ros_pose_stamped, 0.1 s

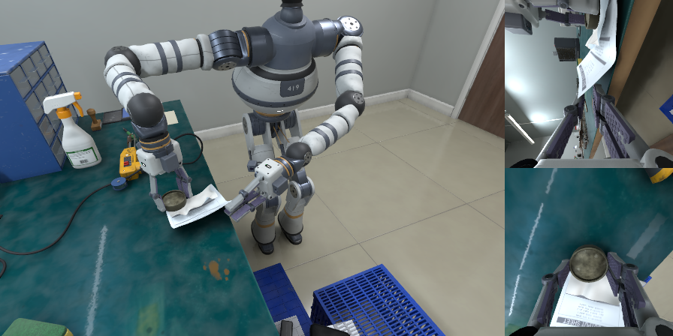R 355 -467 25, 5 2 -100, -47 88 0, 60. L 462 -338 32, 38 -91 -17, -6 16 -98, 14. Camera 909 -444 480, -76 26 -59, 35 94 -4
right_pose: {position: {x: 0.3549, y: -0.4667, z: 0.0245}, orientation: {x: -0.242, y: 0.970, z: 0.006, w: 0.026}}
right_gripper: {position: 0.0602}
left_pose: {position: {x: 0.4618, y: -0.3381, z: 0.0322}, orientation: {x: -0.147, y: 0.752, z: -0.630, w: 0.126}}
left_gripper: {position: 0.0140}

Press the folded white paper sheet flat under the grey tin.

right_pose: {position: {x: 0.3549, y: -0.4667, z: 0.0215}, orientation: {x: -0.242, y: 0.970, z: 0.006, w: 0.027}}
right_gripper: {position: 0.0506}
left_pose: {position: {x: 0.4521, y: -0.3433, z: 0.0372}, orientation: {x: -0.127, y: 0.756, z: -0.633, w: 0.110}}
